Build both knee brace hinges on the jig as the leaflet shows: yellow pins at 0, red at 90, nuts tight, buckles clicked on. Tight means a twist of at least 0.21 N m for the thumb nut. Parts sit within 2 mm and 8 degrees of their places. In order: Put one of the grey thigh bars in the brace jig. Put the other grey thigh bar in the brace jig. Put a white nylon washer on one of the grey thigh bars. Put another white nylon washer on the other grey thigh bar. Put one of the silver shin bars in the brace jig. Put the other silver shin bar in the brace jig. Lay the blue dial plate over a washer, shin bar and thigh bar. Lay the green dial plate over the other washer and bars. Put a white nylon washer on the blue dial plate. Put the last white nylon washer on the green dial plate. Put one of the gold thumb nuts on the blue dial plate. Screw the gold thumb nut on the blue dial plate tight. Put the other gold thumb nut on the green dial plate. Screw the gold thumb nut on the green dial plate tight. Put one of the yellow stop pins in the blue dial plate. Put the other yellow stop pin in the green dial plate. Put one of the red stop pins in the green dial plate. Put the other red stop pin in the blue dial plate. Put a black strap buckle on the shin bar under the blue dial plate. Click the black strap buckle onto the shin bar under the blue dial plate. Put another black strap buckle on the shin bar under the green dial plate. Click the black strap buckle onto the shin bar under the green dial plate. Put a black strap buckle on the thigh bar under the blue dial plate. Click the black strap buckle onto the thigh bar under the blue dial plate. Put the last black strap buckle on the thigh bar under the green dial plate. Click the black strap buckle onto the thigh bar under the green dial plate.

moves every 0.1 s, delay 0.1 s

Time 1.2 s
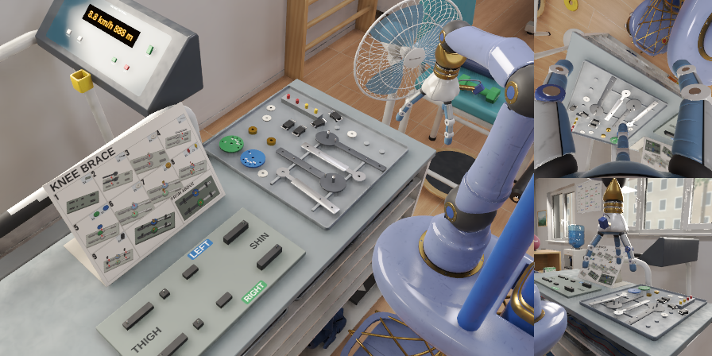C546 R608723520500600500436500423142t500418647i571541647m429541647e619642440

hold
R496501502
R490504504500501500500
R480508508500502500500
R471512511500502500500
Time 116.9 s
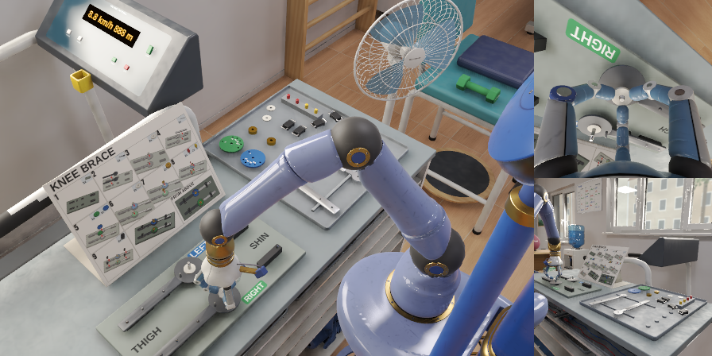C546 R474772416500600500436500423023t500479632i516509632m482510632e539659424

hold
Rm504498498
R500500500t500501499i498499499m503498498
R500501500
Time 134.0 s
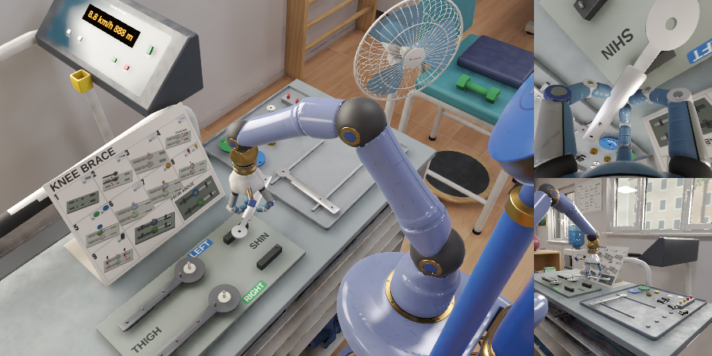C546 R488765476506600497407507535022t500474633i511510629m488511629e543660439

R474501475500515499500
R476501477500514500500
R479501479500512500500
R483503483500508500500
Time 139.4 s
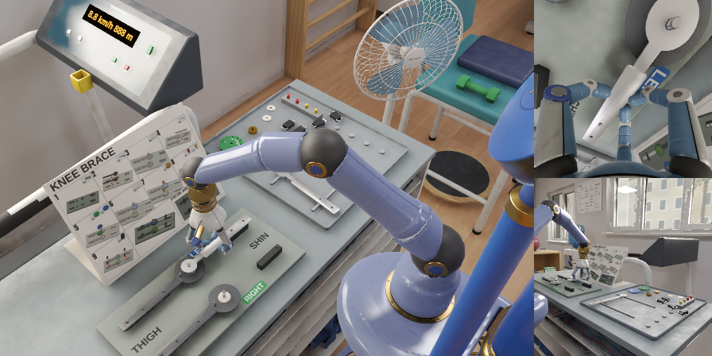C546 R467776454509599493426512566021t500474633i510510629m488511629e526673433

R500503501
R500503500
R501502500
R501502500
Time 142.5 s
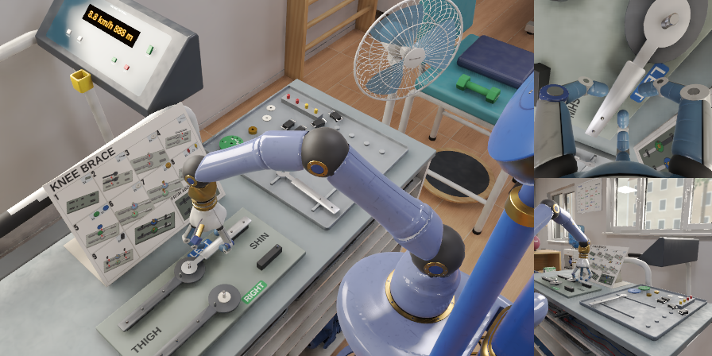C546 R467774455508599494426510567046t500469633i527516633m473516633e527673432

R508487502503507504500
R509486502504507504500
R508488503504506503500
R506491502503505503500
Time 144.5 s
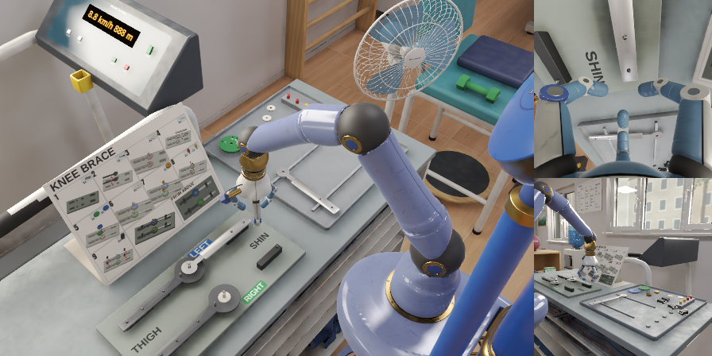C546 R494767476499600500487500599046t500469633i527516633m473516633e544658433

R522501520500517500500
R523501520501517500500
R523500520501517499500
R522499520500517500500
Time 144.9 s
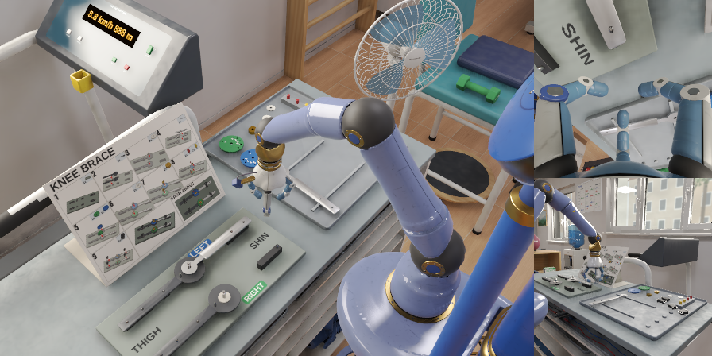C546 R504768484500600501512499599046t500469633i527516633m473516633e546657435

R523499520500517500500
R523500520500516500500
R523500520500516500500
R524499520500517500500
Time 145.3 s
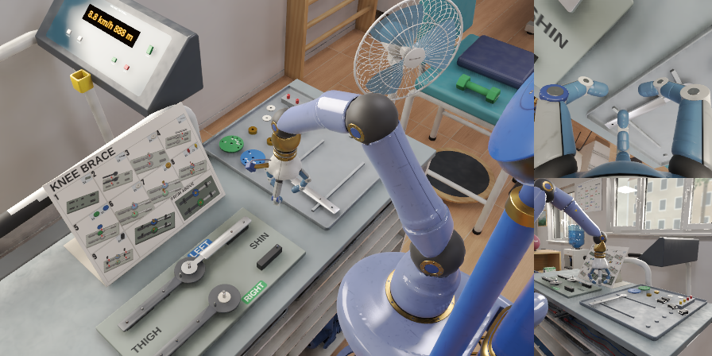C546 R514768493499600500537500593046t500469633i527516633m473516633e548656438

R524499521500517499500
R523501521500516499500
R521503520500514500500
R519504517501513500500
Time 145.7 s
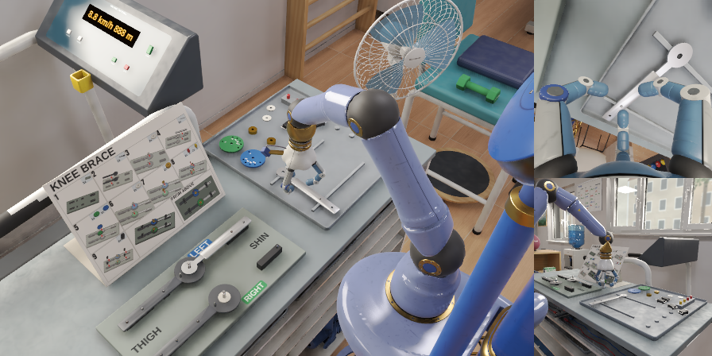C546 R524768502500600500559500581046t500469633i527516633m473516633e549657442

R514506513501510500500
R510510511500507500500
R507512509500505500500
R505511507500504500500
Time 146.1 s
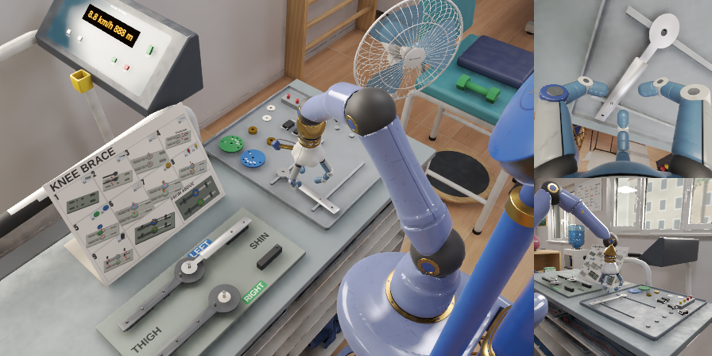C546 R529771508500600500569500572046t500469633i527516633m473516633e549659446

R504508504
R503506503501501500500
R502503502501501500500
hold
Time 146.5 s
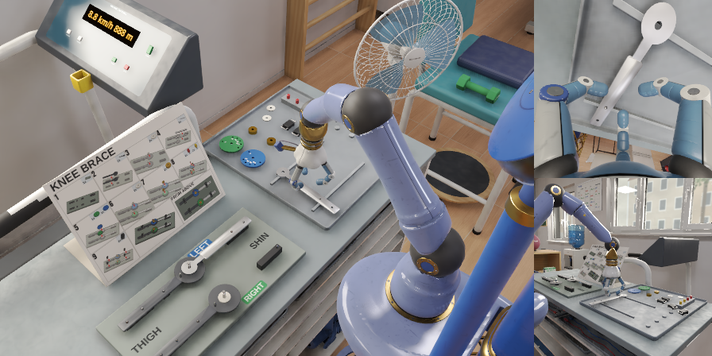C546 R531775510500600501572500570046t500469633i527516633m473516633e548661449

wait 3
R500501500
R500503500
R500504500
R500505500
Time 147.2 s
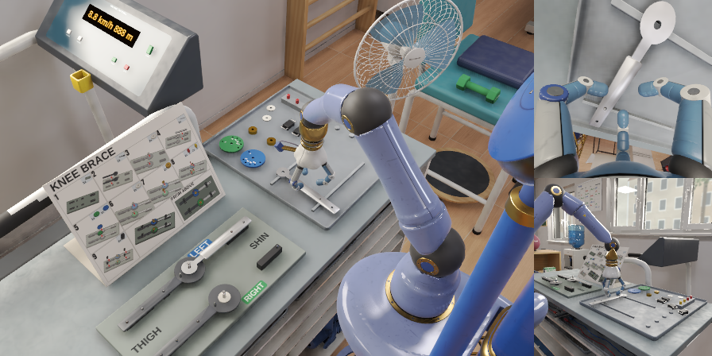C546 R531775510500600501572500570046t500469633i527516633m473516633e548662449

R499506500
R499506500
R500505500
R500505500
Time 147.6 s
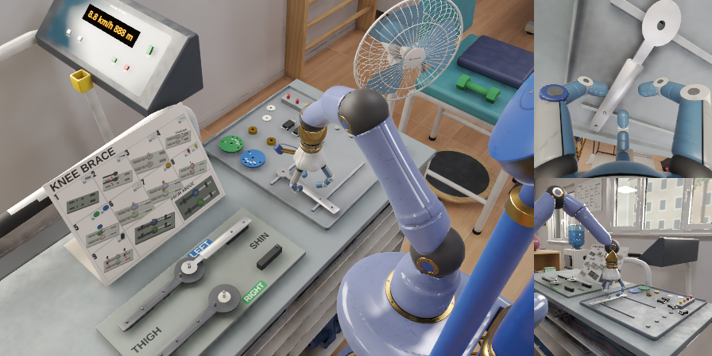C546 R530778510500600501572500570046t500469633i527516633m473516633e547663450

R500505500
R500505500
R500505500
R500506500
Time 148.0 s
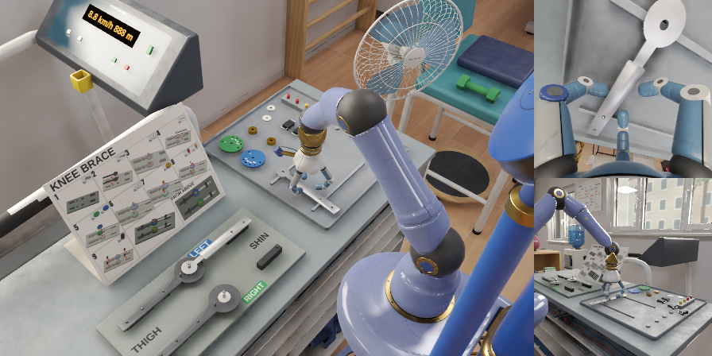C546 R530780510500600501572500570046t500469633i527516633m473516633e546664451

R500505500
R500505500
R500504500
R500503500
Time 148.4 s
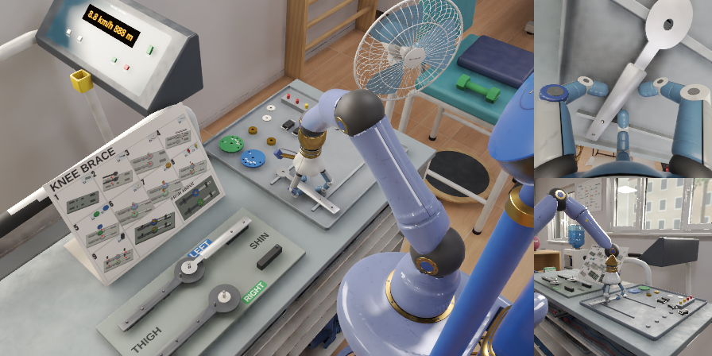C546 R530783510500600501572500570046t500469633i527516633m473516633e545665452

hold
hold
hold
Rt500503500i496497500m504497500
hold
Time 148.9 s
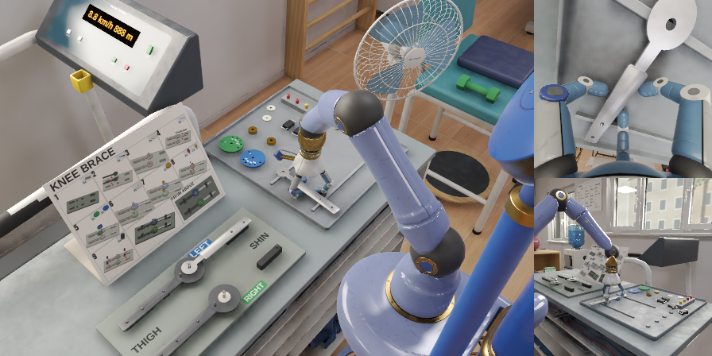C546 R530784510500600501572500570046t500469633i527516633m473516633e545665453

Ri496497500m504497500
Rt500506500i495498500m504498500
R500500500i495498500m504498500
Rt500500499i498499500m505497500
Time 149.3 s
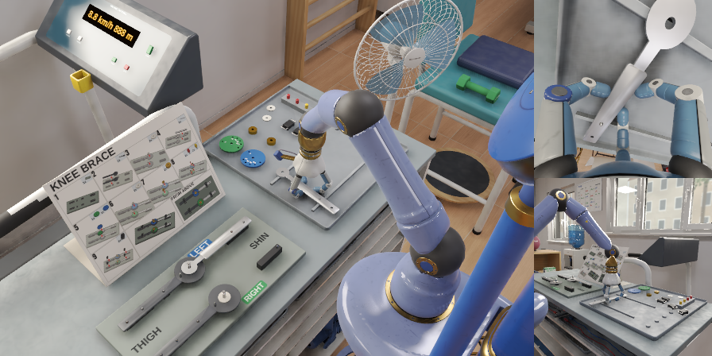C546 R530784510500600501572500570035t500474633i522513633m478513633e545665453

Rt500498499i501500499
Rm505496499
Rt500501499i499499499m501499499
Rt500505498i494496498m504497497
Rt500509496i490494495m508495494
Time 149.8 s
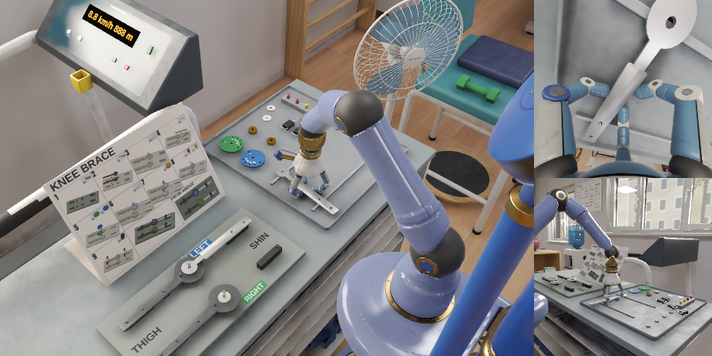C546 R530784510500600501572500570034t500472633i521513632m482511633e545665453

Rt500511495i489493493m511493492
Rt500510496i492493495m508493494
Rt500511495m506492496
Rt500510496i494494497m506493497
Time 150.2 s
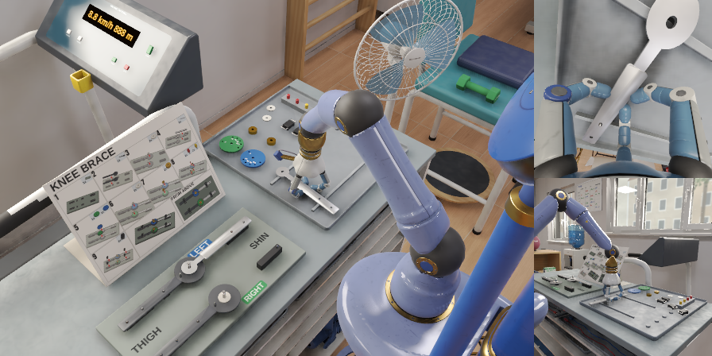C546 R530784510500600501572500570023t500474632i513511629m488510629e545665453

hold
hold
hold
hold
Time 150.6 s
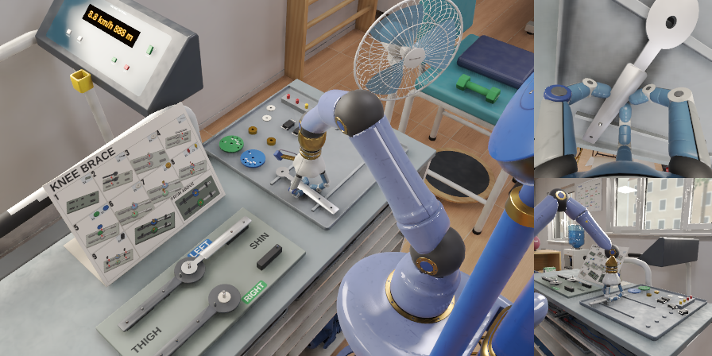C546 R530783510500600501572500570022t500474633i512510629m489510630e545665453

hold
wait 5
R500499500
R500497499
R500495499
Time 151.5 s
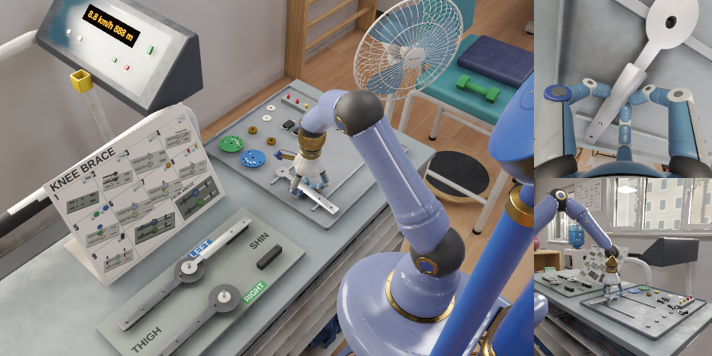C546 R530783510500600501572500570021t500474633i511510629m489510630e545665453

R500493499
R500492499
R499489499
R499487499
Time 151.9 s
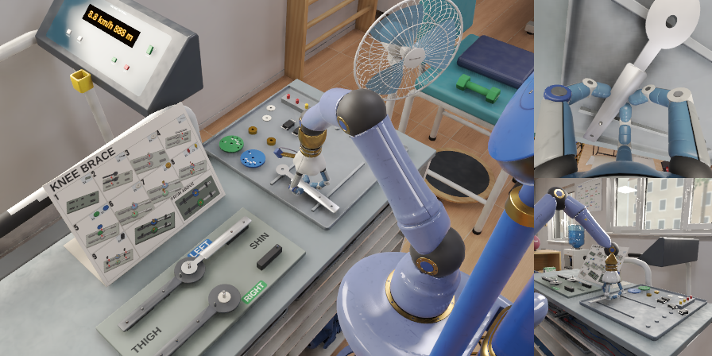C546 R530780509500600501572500570021t500474633i511510629m489510630e546664451

R499487499
R499488499
R499491499
R499494499
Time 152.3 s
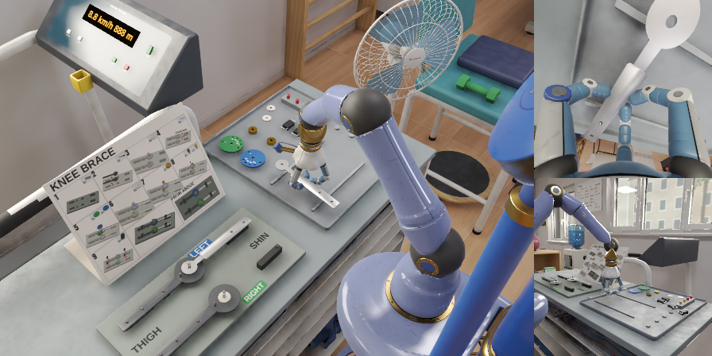C546 R530775509500600501572499570021t500474633i511510629m489510630e548661449

R499496500
hold
hold
hold
R499497496500497500500
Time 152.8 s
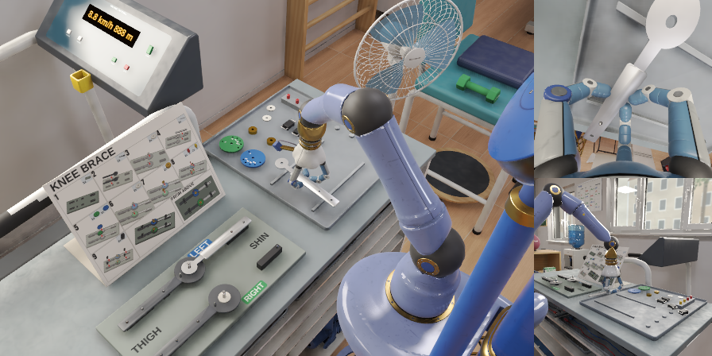C546 R530774509500600501572499570021t500474633i511510629m489510630e548661448

R496494491500493500500
R493490484500489500500
R490486479499486500500
R489484477499484500500
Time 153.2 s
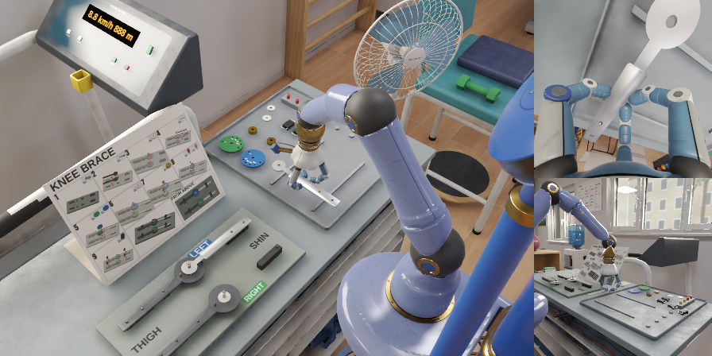C546 R528771505500600501565499576021t500474633i511510629m489510630e549658445

R488485476500483499500
R487488475499483499500
R487492474498482500500
R487496474498482500500
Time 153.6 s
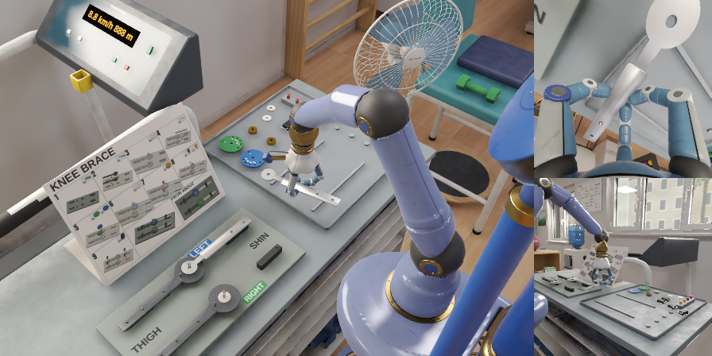C546 R523765495500600500544499590021t500474633i511510629m490510630e553654438

R486498473497483499500
R485500473497483499500
R485501474497483500500
R486501473497483500500
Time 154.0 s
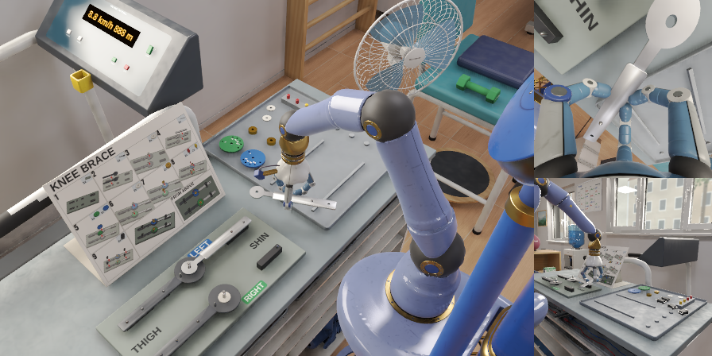C546 R517764483501600497518502598021t500474633i511510629m490510630e554652434

R486501473497483499500
R486500473498483499500
R486500474498482500500
R485500473497482500500
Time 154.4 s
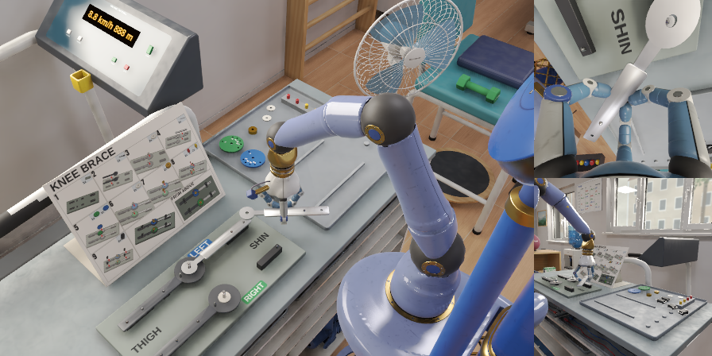C546 R511765472504600495492506600021t500474633i511510629m490510630e554651431

R485500473497483499500
R485500473497483499500
R485500473497483500500
R486500473497483500500
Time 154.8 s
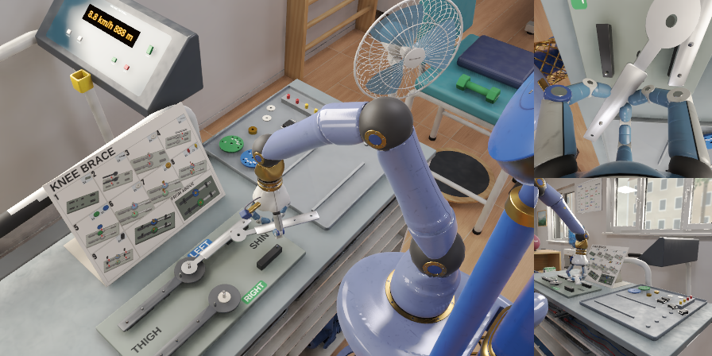C546 R505765460506599492466509594021t500474634i511510629m490510630e552652429

R486501472497482500500
R486501473497483500500
R486500473498484499500
R487501476498486499500
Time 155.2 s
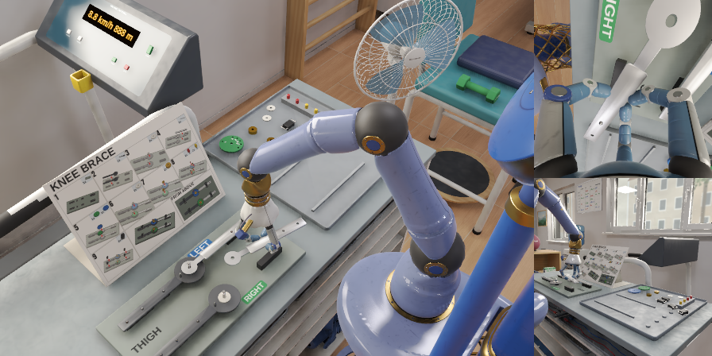C546 R498765448509599490443513581021t500474634i511510629m490510630e549653427

R488503479498489500500e491504492
R490505483499492500500
R491506485500494500500
R493506489500496501500
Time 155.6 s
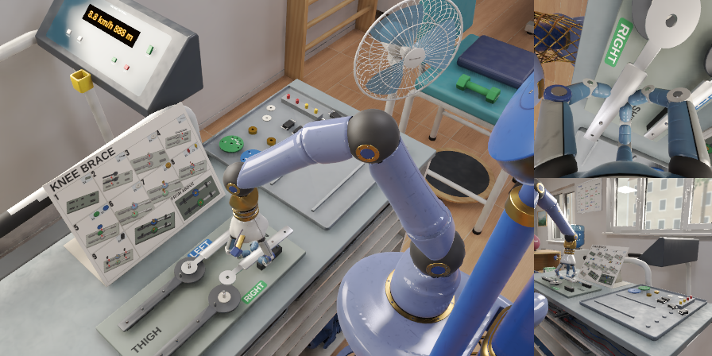C546 R493767439512599490429515569021t500474634i511510629m490510630e545655423

R494505492500497501500
R496505495
R498505498
R499503499
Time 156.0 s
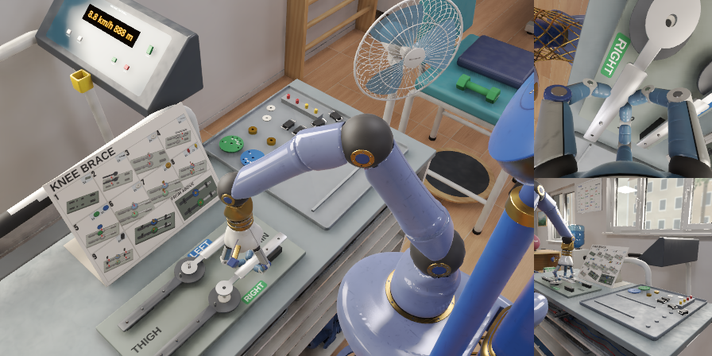C546 R490769435512599491426515566021t500474634i511510629m490510630e543656422

R500501500
R500501500500499500500
hold
hold
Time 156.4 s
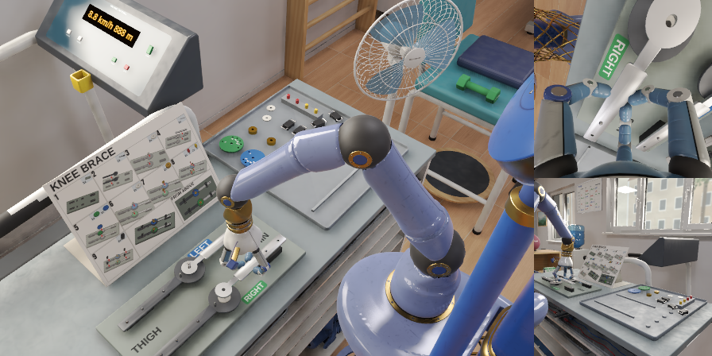C546 R490771435512599491426515565021t500474634i511510629m490510630e542657422

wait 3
R500500501500501500500
R500501502
R501502502
hold
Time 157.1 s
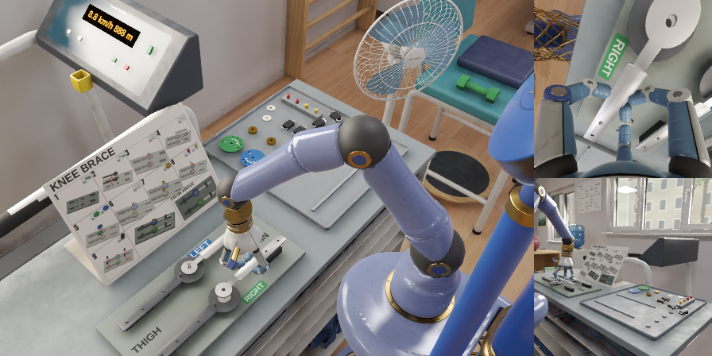C546 R490771435512599491426515566021t500474634i511510629m490510630e542657423

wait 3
R500500500
R499501500500499500500
R499502500
R500502500
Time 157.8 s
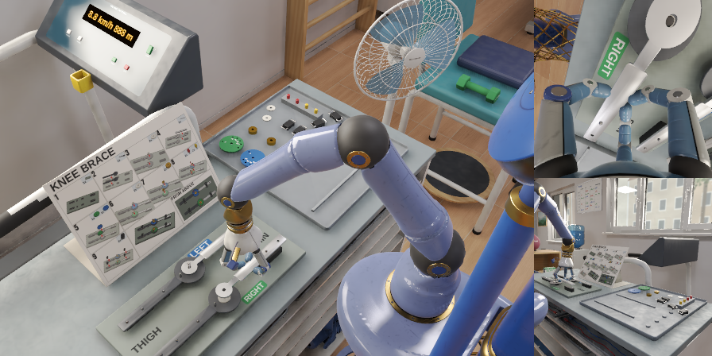C546 R490772435512599491426515565021t500474634i511510629m490510630e541657423

R501502500
R500503501
R499503501
R500503500
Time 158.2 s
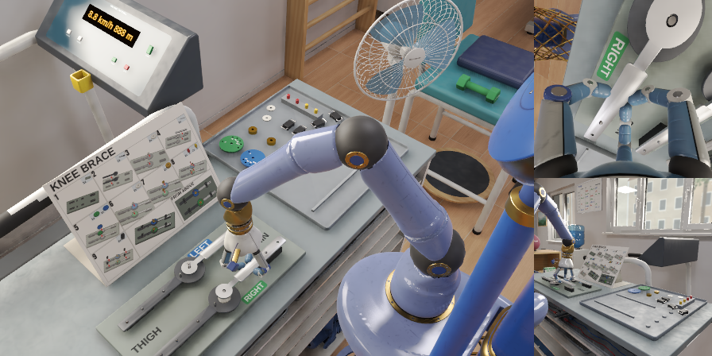C546 R490773435512599491426515565021t500474634i511510629m490510630e541658423

R500504500
R500504501
R500503501
hold
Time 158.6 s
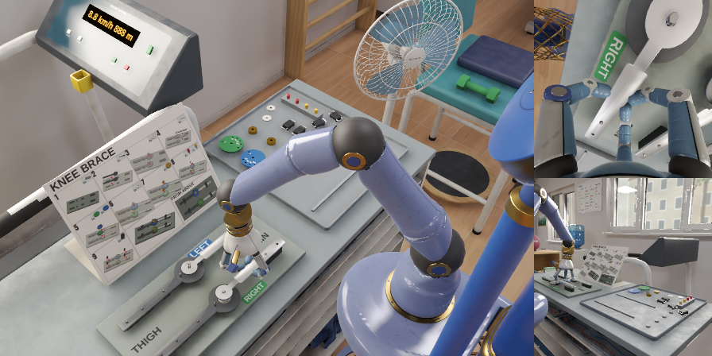C546 R490775435512599491426515565021t500474634i511510629m490510630e540659423

hold
R500500500
hold
hold
hold
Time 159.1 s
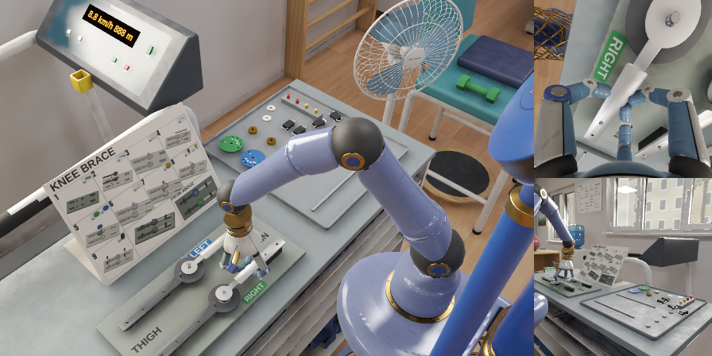C546 R490775435512599491426515565021t500474634i511510629m490510629e539659423

hold
R501500500500501500500
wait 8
R501501500
hold
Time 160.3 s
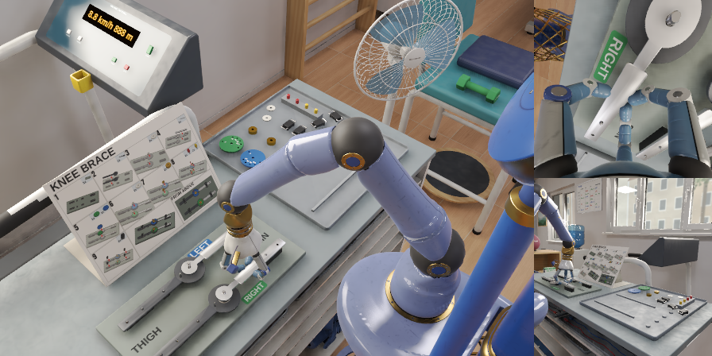C546 R490776435512599491426515566021t500474634i511510629m490510629e540659423

R500502500
R500502500
R500502500
R500502500
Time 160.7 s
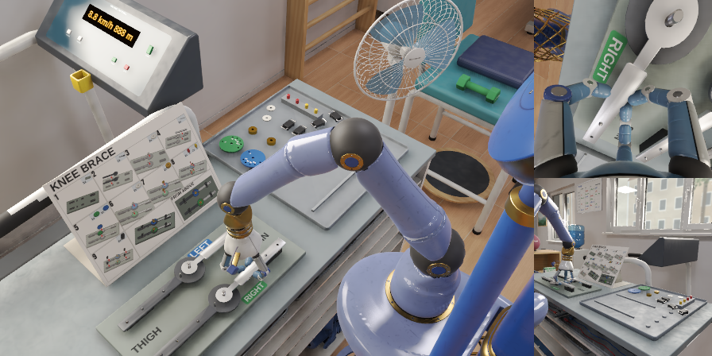C546 R490776435512599491426515566021t500474634i511510629m490510629e539659423

R500503500
R501502500
R501502500
R501501500
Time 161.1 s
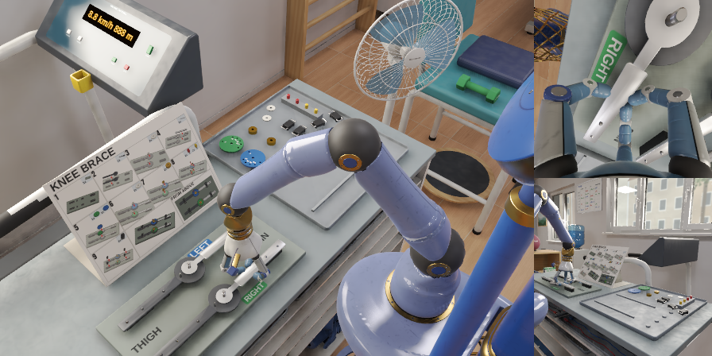C546 R490778435512599491426515566020t500474634i511510629m490510629e538659423

R501501500
hold
R500499500
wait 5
R500500500t500506497i498497499m501496499
Rt500501500i500499500m500499500
Rt500499500i501500500m499500500
Rt500499500i502501500m499501500
Rt500498499i502501500m498501500
Rt500498499i503501500m497501500
Rt500494499i511504501m488505501
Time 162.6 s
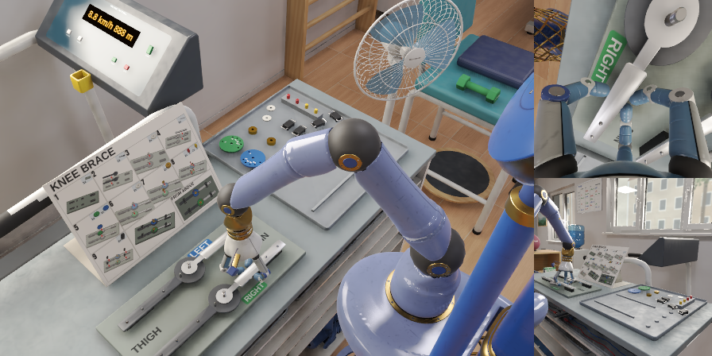C546 R490778435512599491426515566025t500471634i512511629m489512629e538660423

Rt500495500i515505503m483506502
Rt500499499i511504503m487503502
Rt500502499i506501502m494501502
Ri502500501
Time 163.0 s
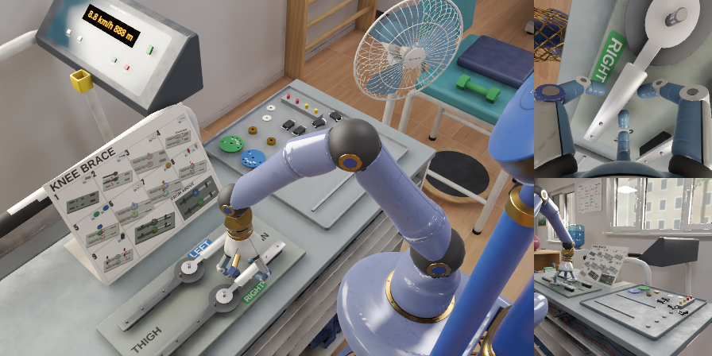C546 R490778435512599491426515566046t500467633i525516632m474516631e538660423

hold
Rm500499500
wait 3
R500497501
R500493501
R499489502
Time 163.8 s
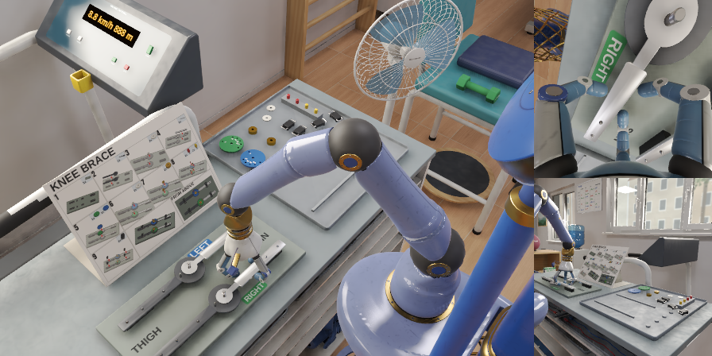C546 R490777435512599491426515566046t500468632i526515632m473515632e539659423

R498486502500499500500t500499501i502501501m499501501
R500481503501497501500
R502476504502495502500t500498502i503502503m497502503
R504472506502492504500t500495506i505503506m494503506
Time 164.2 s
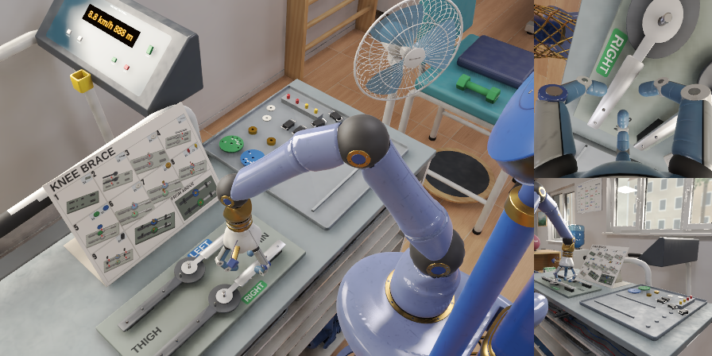C546 R490770436511599492424513564048t500468633i528516633m473516633e542657423

R504469508503489505500t500497504i502501503m497501503
R505468509503487506500t500495506i505503507m494503507
R506470509503487505500t500497504i501500501m499500501
R505476508503489504500t500496506i505503507m495503507
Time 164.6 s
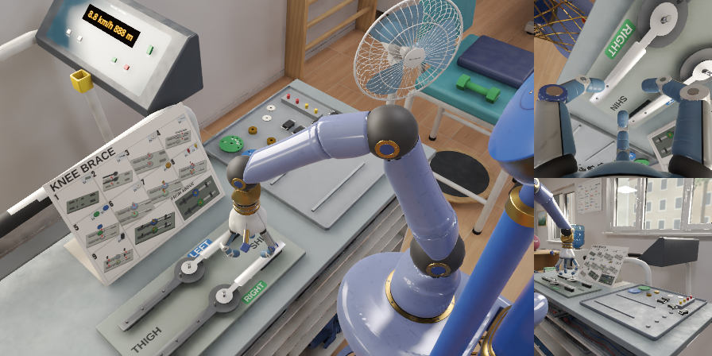C546 R491756440503600498414504550060t500463640i533519640m466519640e553650422

R503483506502493503500t500495505i505503506m495503506
R501491503501497501500i505503506
Rt500497502
Rt500498501
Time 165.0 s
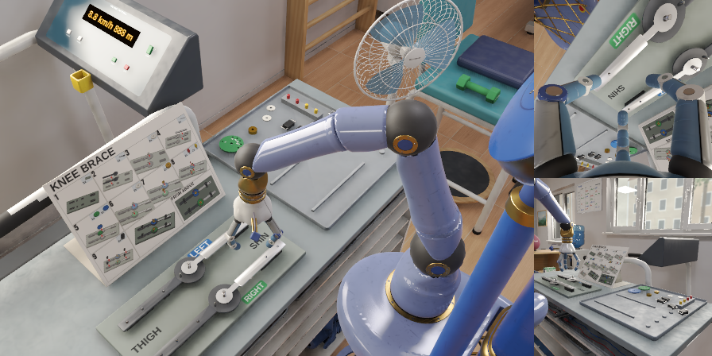C546 R492750442499600500409499542073t500457646i539523646m461522646e560647421

hold
hold
B501496500
B504484500
B507469500
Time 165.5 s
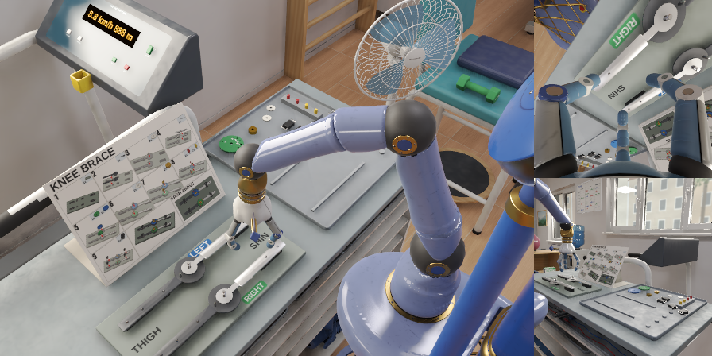C546 R492750443500600500409500542074t500455646i539523647m461522646e560647422

B509461499
B509462499
B507471500
hold
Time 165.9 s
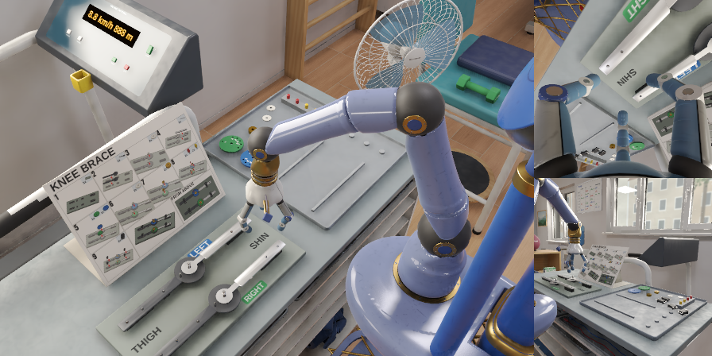C546 R500750457500600500409500543074t500455646i539523647m461522646e567647436

hold
R499500498
hold
hold
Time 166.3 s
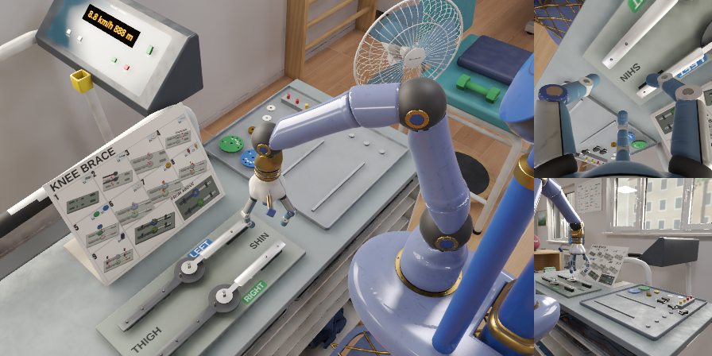C546 R501750459500600500409500542074t500455646i539523647m461522646e568647438

hold
hold
hold
B500499500
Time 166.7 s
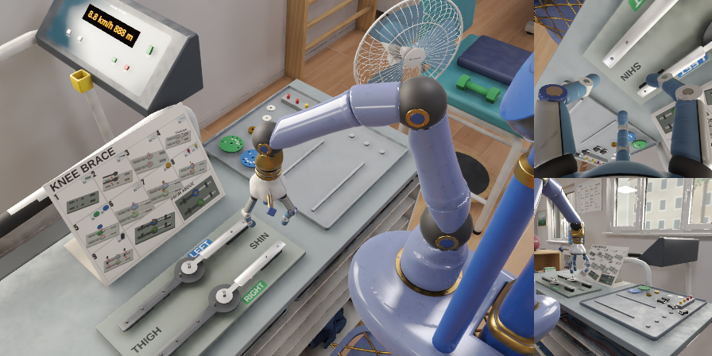C546 R501750460500600500409500542074t500455646i539523647m461522646e568647439

B503490500
B507476500
B509465501
B510463501
